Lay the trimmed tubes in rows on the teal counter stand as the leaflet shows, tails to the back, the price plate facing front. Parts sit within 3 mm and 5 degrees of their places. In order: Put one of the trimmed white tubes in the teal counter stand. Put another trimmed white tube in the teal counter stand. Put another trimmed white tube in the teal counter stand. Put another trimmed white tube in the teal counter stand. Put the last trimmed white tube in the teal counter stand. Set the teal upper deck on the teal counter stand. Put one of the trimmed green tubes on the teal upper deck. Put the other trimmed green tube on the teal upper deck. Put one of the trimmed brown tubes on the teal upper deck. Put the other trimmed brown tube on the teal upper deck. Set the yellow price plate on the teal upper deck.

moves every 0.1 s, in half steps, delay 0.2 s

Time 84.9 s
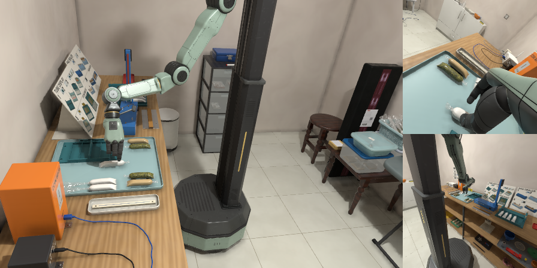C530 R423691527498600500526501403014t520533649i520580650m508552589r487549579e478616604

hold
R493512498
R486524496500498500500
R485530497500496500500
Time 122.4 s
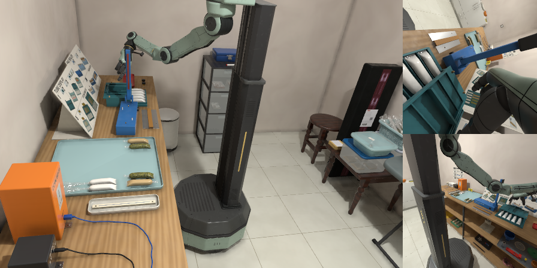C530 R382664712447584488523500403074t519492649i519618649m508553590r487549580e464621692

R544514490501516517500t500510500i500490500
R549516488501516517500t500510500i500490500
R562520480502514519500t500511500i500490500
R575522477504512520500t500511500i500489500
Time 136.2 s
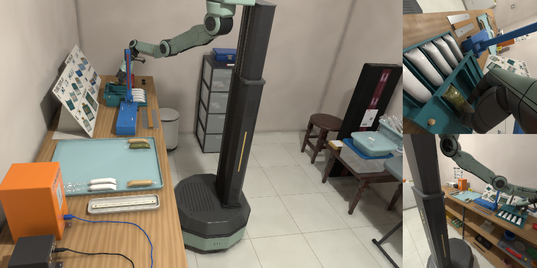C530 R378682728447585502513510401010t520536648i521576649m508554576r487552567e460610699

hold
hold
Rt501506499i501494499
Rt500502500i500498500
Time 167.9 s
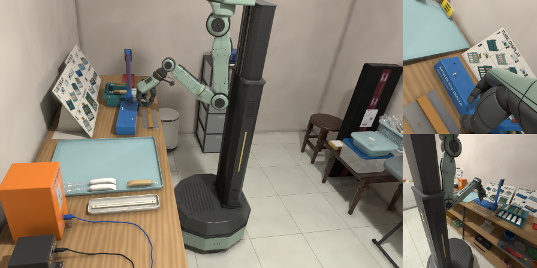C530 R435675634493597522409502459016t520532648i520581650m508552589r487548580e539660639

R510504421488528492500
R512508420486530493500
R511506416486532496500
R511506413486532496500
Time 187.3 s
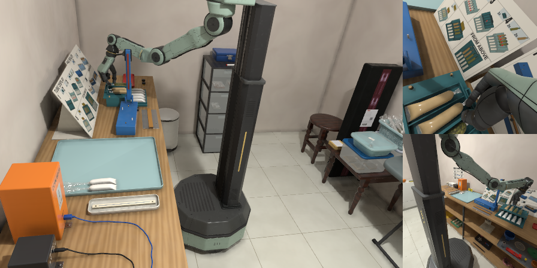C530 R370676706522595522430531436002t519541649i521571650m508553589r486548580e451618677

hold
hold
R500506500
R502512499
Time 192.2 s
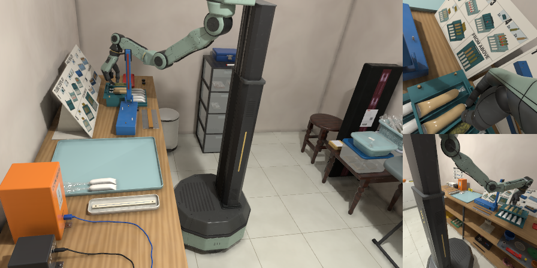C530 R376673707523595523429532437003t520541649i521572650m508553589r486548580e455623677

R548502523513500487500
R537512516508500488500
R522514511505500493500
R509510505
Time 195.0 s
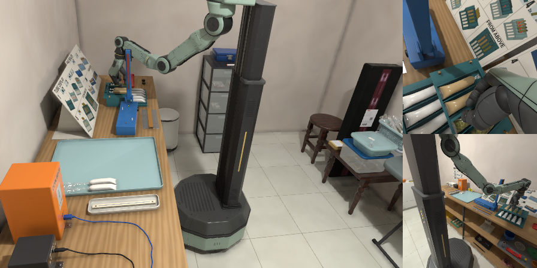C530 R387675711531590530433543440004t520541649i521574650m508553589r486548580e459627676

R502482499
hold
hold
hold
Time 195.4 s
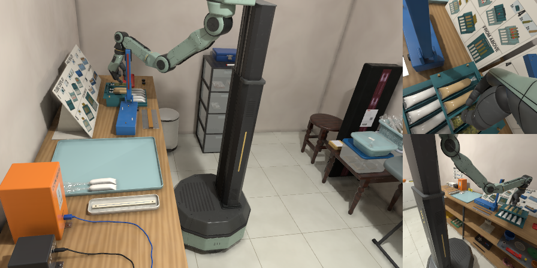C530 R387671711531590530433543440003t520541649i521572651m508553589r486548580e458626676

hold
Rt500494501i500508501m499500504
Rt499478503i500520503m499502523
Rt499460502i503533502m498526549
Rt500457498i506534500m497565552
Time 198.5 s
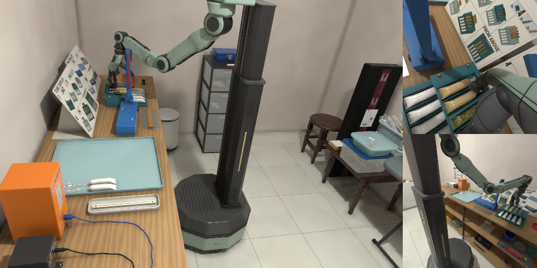C530 R387671711531590530433544440115t520487647i531624650m508626650r486548580e458626676

R551474489485508520500t500512501i500493500m500492500
R563480485479512525500t500511501i500494499m500490501
R570486481478514526500t500510500i500495498m500490500
R582490479476514530500t500511500i500494499m500489500
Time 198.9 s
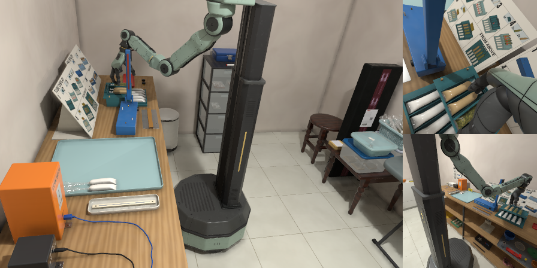C530 R394666709521596521425529441099t520499649i530615652m508619649r486548580e470637676

R590490477472514536500t500511500i500493500m500490500
R596492472472514536500t500511500i500491500m500489500
R600494467474514534500t500510500i500490500m500489500
R595496458476512533500t500509500i500489500m500489500
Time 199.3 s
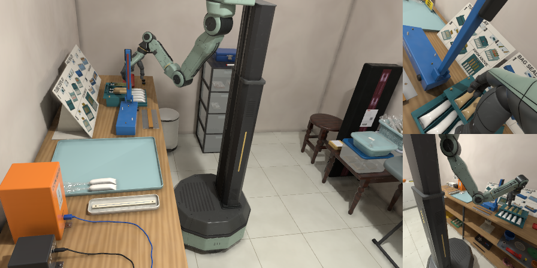C530 R411663703496600502415498447074t520513649i530606650m508605650r486548580e494651670

R588496446477510532500t500508500i500489500m500490500
R575496430479506528500t500508500i500489500m500490500
R557494412482504522500t500509500i500490500m500489500
R538492396484504518500t500509500i500490500m500489500
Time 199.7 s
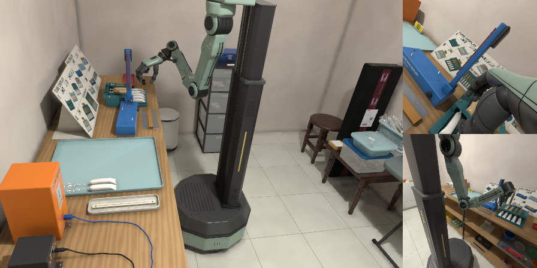C530 R430662692470594487416467457049t520524649i530592650m508591650r486548580e515659653

R520490383489502512500t500508500i500494500m500495500
R503490378492498506500t500503500i500494500m500495500
R488492388494498502500i500498500m500499500
R478494398496500498500t500506498i500495499m500495499r500500499
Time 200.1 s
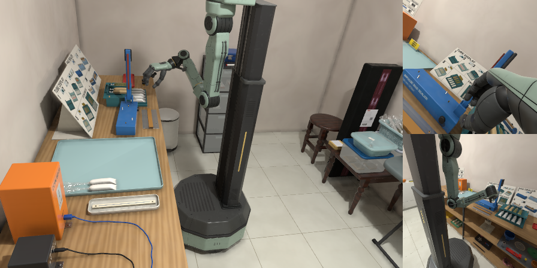C530 R437659668458588479420453463028t520534649i530581650m508580650r486548580e529661632

R472492409495500497500t500502500i500497500m500498500r500500501
R470490416496500495500t500506499i500496499m500497499r500500499
R468490420497500497500t499497500i501500500m500501500r500500501
R469492422497500497500t499498500
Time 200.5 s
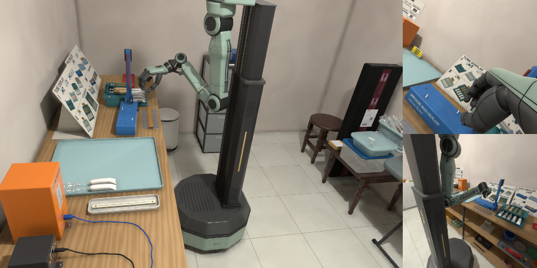C530 R431657644461589477418455464019t520538648i530576650m508576649r486548580e538660629

R470494423496500495500m500501501
R470494423498500494500
R470496423499500496500
R469498422497502497500
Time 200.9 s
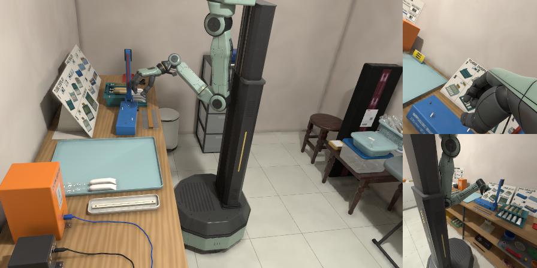C530 R425656628465590476416458464022t519536648i531576650m508577650r486548580e539660634

R471500420498502494500
R467500416498502494500
R463498411498502494500
R458498405496502493500
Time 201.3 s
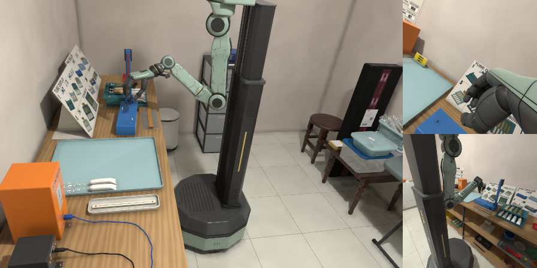C530 R419656611469592476414462466022t519536648i531576650m508577650r486548580e533661639

R452496397496502493500
R448494390496502493500
R448494387496502493500
R449494384498504491500
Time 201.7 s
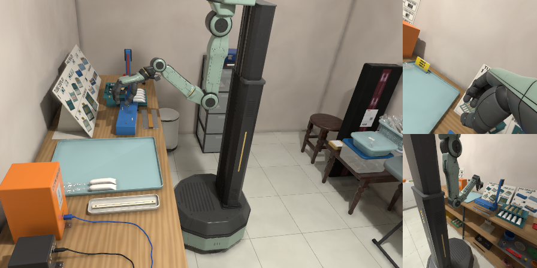C530 R410656589474593475411467468022t519536648i531576650m508577650r486548580e516660636

R447492383498504491500
R444490382495504491500
R447490383495504491500
R450490383496502493500
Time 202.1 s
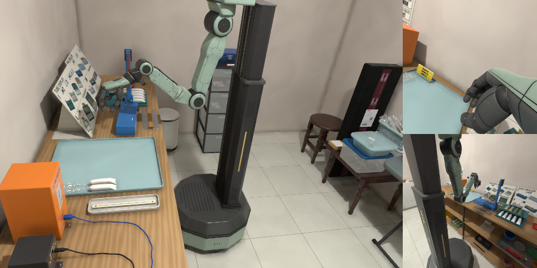C530 R398655564481595474408473471022t519536648i531576650m508577650r486548580e497656623

R453490383496504493500
R453492383495504491500
R451496385494504492500
R451498390495504494500
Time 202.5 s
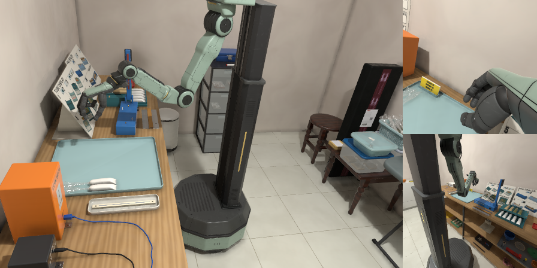C530 R388653537487595473406480474022t519536648i531576650m508577650r486548580e482646608

R454498398495504494500
R458496402495504494500
R463496414496504495500
R466496424495502497500
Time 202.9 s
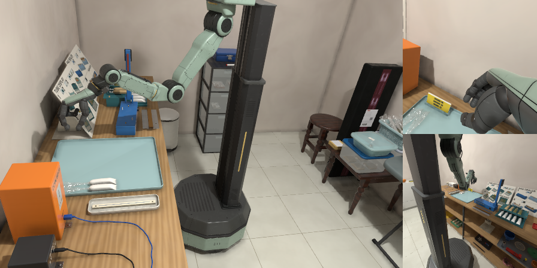C530 R378653513493595470404486477022t519536648i531576650m508577650r486548580e470632593

R467496429495502497500
R472500435497504497500
R474504444497504497500
R479510453496502498500
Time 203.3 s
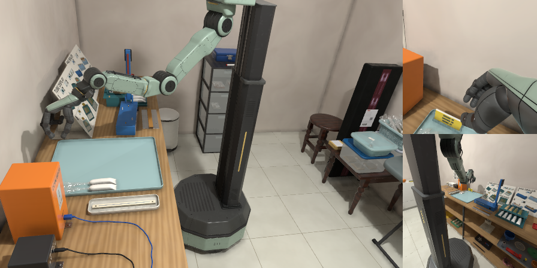C530 R370653495497595468403490479022t519536648i531576650m508577650r486548580e463617582

R487516469
R494520487
R497512497
hold
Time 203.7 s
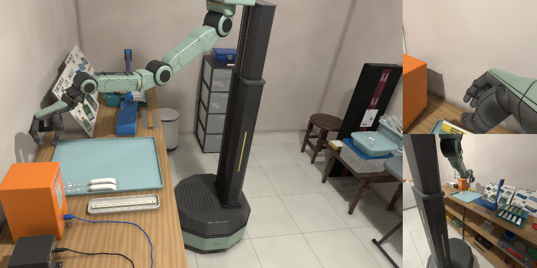C530 R367656487498594466402491480022t519536648i531576650m508577650r486548580e459607577

hold
hold
hold
R497500500
hold
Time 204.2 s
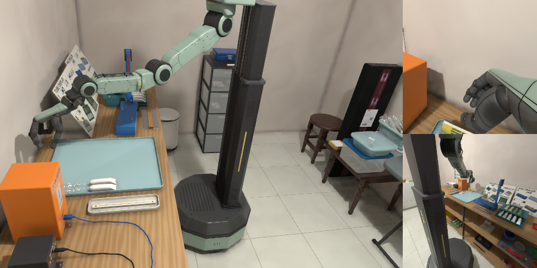C530 R367657487498594466402490480022t519536648i531576650m508577650r486548580e459607577

hold
hold
hold
R500510500e499508498
R500524500e499522498
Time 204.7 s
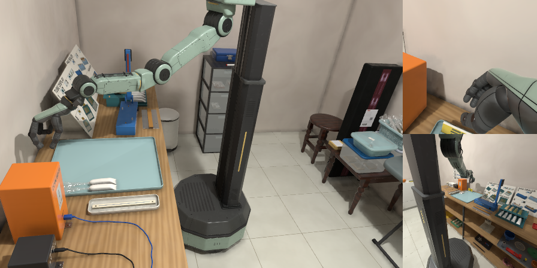C530 R366657487498594466402490480022t519536648i531576650m508577650r486548580e459607577

R500540500e500534500
R500550500e500538500
R500544500e500538500
R500534500e500538500
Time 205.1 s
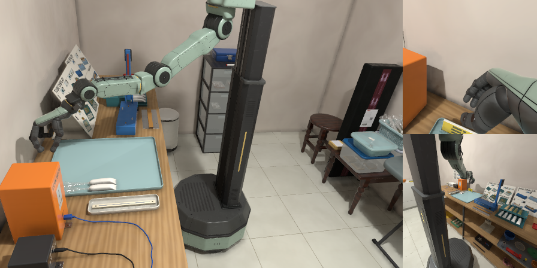C530 R367664487498594466402491480022t519536648i531576650m508577650r486548580e459613577

R500532500e500536500
R500538500e499536498
R500538500e500538500
R500536500e500538500
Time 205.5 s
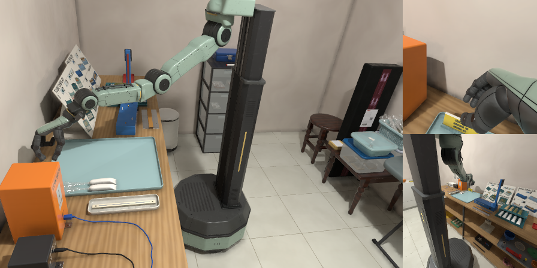C530 R367673487498594466402490480022t519536648i531576650m508577650r486548580e459621577

R500532500e500536500
R500524500e500536500
Re500524500
hold
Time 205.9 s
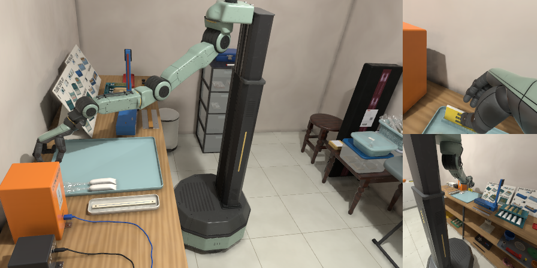C530 R366681487498594466402491480022t519536648i531576650m508577650r486548580e459630577

hold
hold
hold
R495518504500502497500
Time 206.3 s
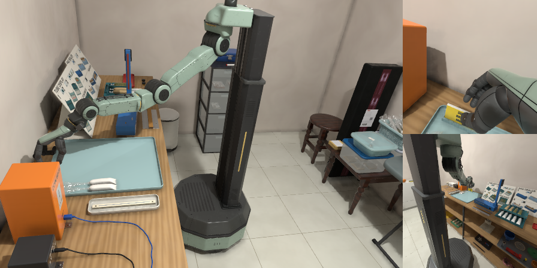C530 R366681487498594466402490480022t519536648i531576650m508577650r486548580e459631577

R491532508
R493530504500502500500
R497526500500502500500
R502514499
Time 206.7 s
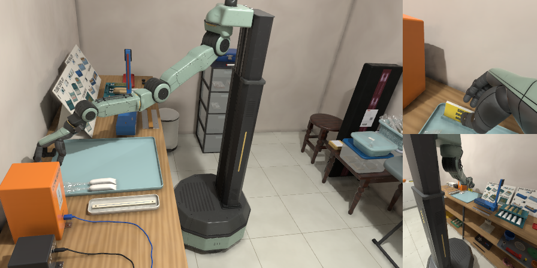C530 R365685488499594466402492481022t519536648i531576650m508577650r486548580e458628576

R500504500
hold
hold
Rt500501500i499499500m500498500
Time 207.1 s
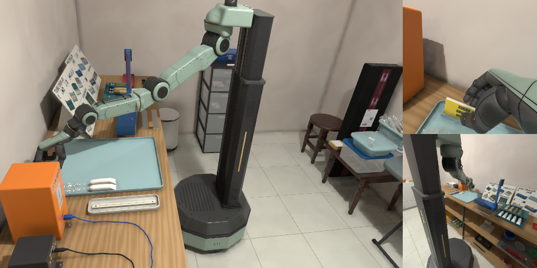C530 R365688488498594466402492482022t519536648i531576650m508577650r486548580e457627576

Rt500504500i499496500m500495500
R502498499m500495500
Rt500504500i500495500m500494500
Rt500503500i500495500m500494500
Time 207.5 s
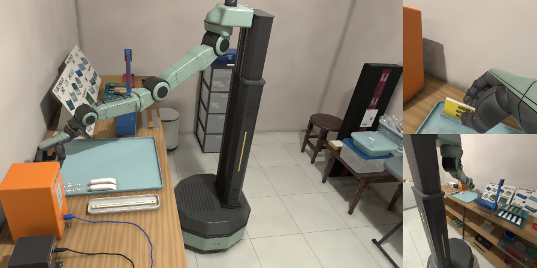C530 R365688488498594466402492482015t519539648i530573650m508572650r486548580e457627576

Rt500503500i500495500m500494499
Rt500503500i500495500m500494499
Rt500503500i500495500m500495500
Rt500499500i500495500m500501500
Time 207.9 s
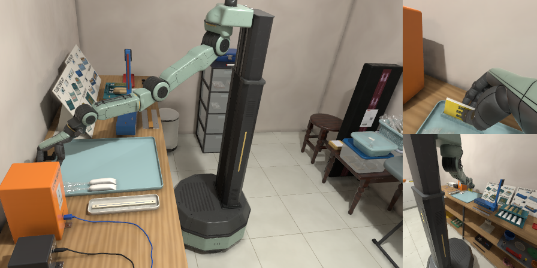C530 R365688488498594466402492482006t519542648i530567650m508566650r486548580e457627576

Rt500502499i500499499m500499499r500500499
R501500502t501508498i499499499m500497498r500500497
Rt501513496i499497498m499494497r500500496
R500498500i499495498r500500496
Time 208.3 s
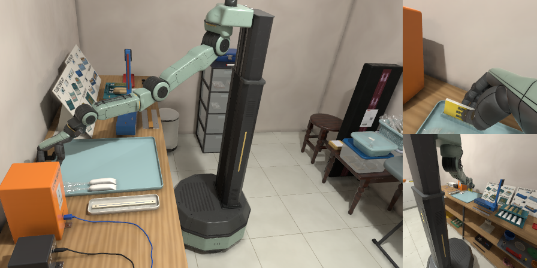C530 R365688488498594466402492482003t519543648i530565650m508565650r486548579e458628576

Rt501511497m499493497r500500496
R500496500r500500497
R500492500r500501497
R500486500r500501497
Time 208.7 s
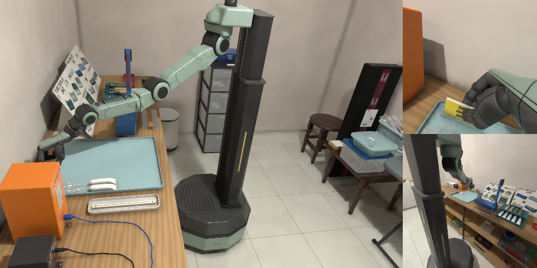C530 R365688488498594466402492482002t519544648i530564649m508565650r486549574e458628576

R500480500
R501474502r500501497
R501472502
R500472500
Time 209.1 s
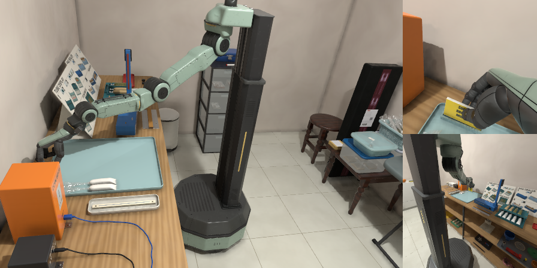C530 R365683488498594466402492482002t519544648i530565649m508564650r486550570e458629576

R499482498r500501498
hold
hold
hold
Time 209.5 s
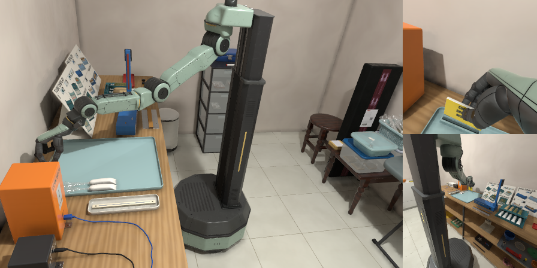C530 R365680488498594466402492482002t519544648i530565649m508564650r486551568e458629576

hold
R501490502e501494502
R500476500e501480502
R500460500e500468500
R501452502e500464500
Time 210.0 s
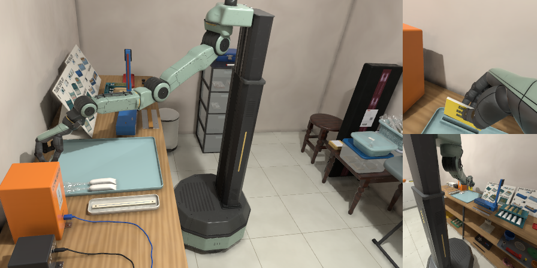C530 R365677488498594466402492482002t519544648i530565649m508564650r486551567e458627576

R501454502e500462500
R500464500e500462500
R500466500e500464500
R500464500e500464500
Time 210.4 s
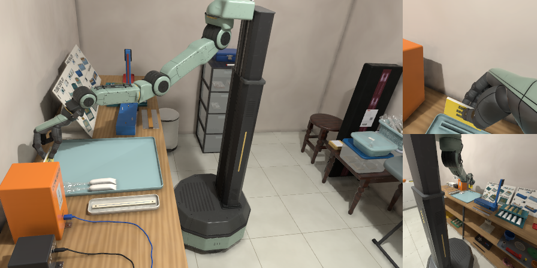C530 R365667488498594466402492482002t519544648i530565649m508564650r486551567e458618576

R500464500e500462500
R500464500e500462500
R500472500e500464500
R500486500e501474502
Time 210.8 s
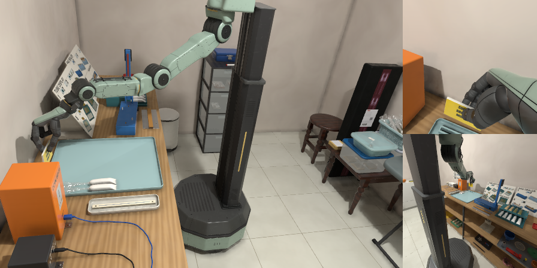C530 R365659488498594466402492482002t519544648i530565649m508564650r486551567e458610576

Re501488502
hold
hold
hold
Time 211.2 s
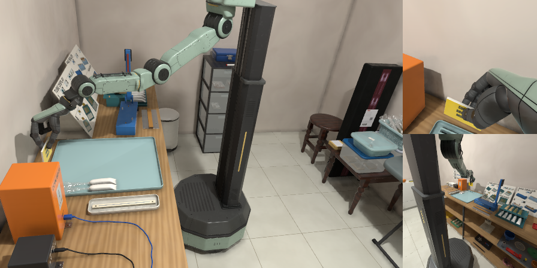C530 R365658488498594466402492482002t519544648i530565649m508564650r486551567e458607576

R504486515
R511476529
R517480543500502503500
R522486552501502504500
R525490555503500503500
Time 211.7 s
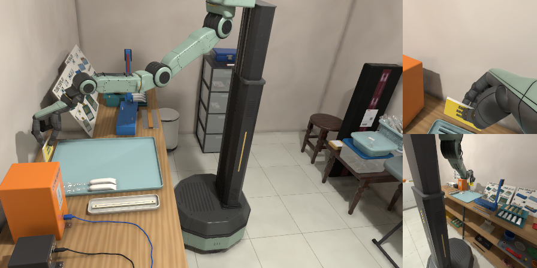C530 R367654492498594466402491482002t519544648i530565649m508564650r486551567e461616581

R524494561503500503500
R527498574503500503500
R531500581503500503500
R536500587503500503500
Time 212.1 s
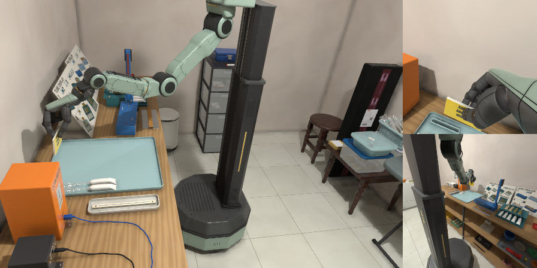C530 R372652505494594467402487483002t519544648i530565649m508564649r486551567e468630590

R541500596504502505500
R546500602504502505500
R546500610504500505500t500511496i499496499
R546502612504500505500
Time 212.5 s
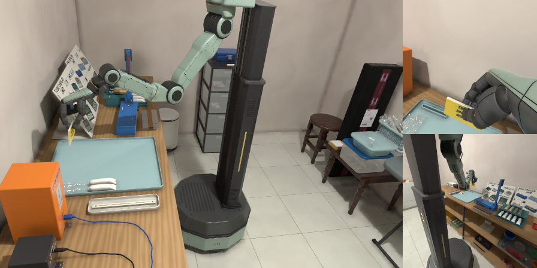C530 R381652525489594468403483484002t519544648i530565649m508564649r486551567e478644603

R545504611504502505500
R545506611504502505500
R547504617505502506500
R550504620504502507500
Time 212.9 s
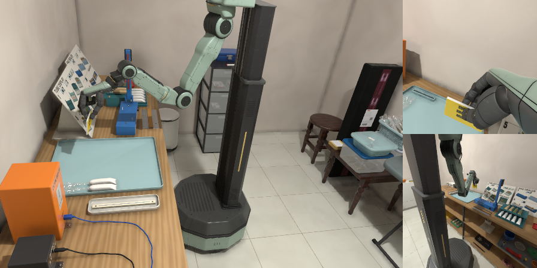C530 R391652550484594470404479484002t519544648i530565650m508564649r486551567e490655617

R551504619502500506500
R551504616504500505500
R549504615504502505500
R546504615504502505500
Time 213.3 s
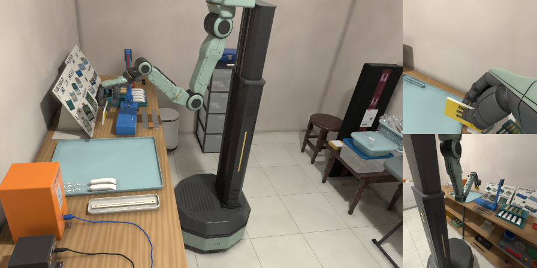C530 R402653576478594472405473485002t519544648i530565650m508564649r486551567e507661631

R547504617502502506500
R545504614502502506500
R541504603504502505500
R538506593504502505500
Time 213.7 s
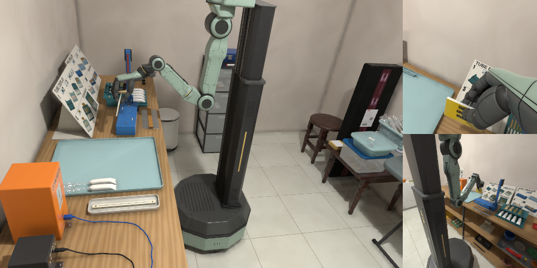C530 R412654602473593473406469486002t519544648i530565650m508564649r486551567e524663638

R537506586504502505500
R538504580504502505500
R535504580502502506500
R529506580501502504500
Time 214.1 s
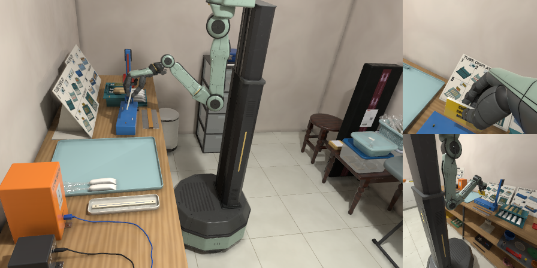C530 R421654622469592475407465486002t519544648i530565650m508564649r486551567e537662636

R525508578503502503500
R522508577503502503500
R519506580503502503500
R519506583
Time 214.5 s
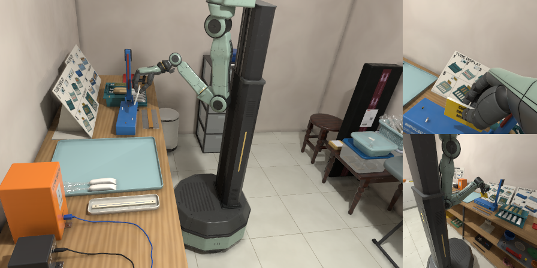C530 R427655639465591476409461487002t519544648i530565650m508564649r486551567e540661631

R515504591503500500500
R509502605504500499500
R495500613505498496500
R479500613505494491500
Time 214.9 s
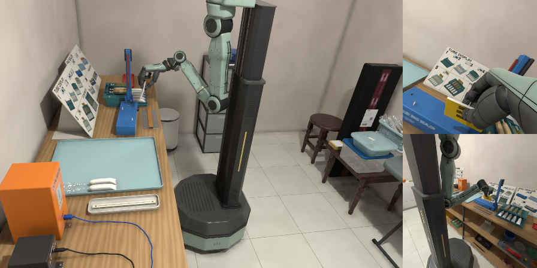C530 R431656658463590477410459487002t519544648i530565650m508564649r486551567e531662632

R464500607505494488500
R448500597504494486500
R435502585504494486500
R419502572503494485500
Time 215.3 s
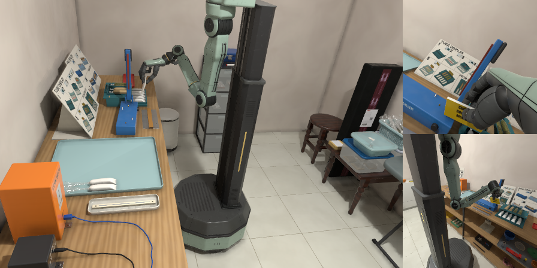C530 R425656682469593479408465482002t519544648i530565650m508564649r486551567e513661653

R408504561503496485500
R395506548503498485500
R387506536501498486500
R388506528500500487500t499510497
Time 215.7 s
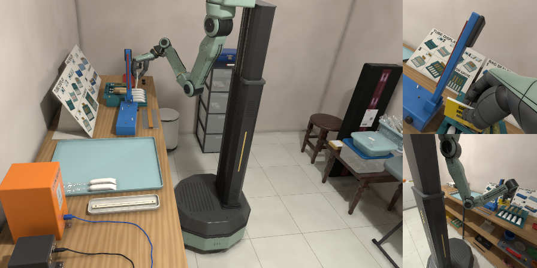C530 R407658698482596478405477477002t519544648i530565650m508564649r486551567e493652671

R394508523501502489500
R403508521501502492500
R409506518499504493500
R410506517499504493500
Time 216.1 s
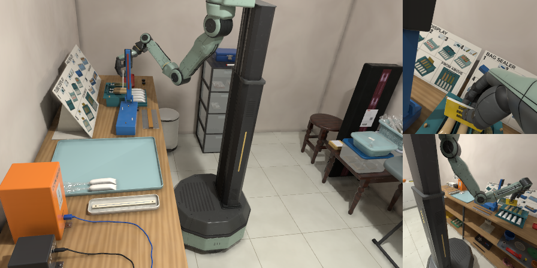C530 R383659704493597477404487476002t519544648i530565650m508564649r486551567e474639680

R419510515501504494500
R426514511502504496500
R447520508500504497500
R473526504
